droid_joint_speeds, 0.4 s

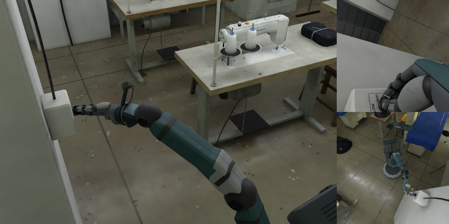R joints 3 15 45 46 126, 710 -12 1301, 89 45 11, 41 -67 -62, 5, tips 15 36 124, 21 54 125, 5 56 125. Torso joints 332. Camera 106 681 1955, 32 -72 -61, -92 -38 -3

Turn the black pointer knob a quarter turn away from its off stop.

[0.00, 0.00, 0.00, 0.00, 0.01, 1.00, 0.000, 0.000, 0.000, 0.000, 0.000, 0.000, 0.000, 0.000, 0.000, 0.000]
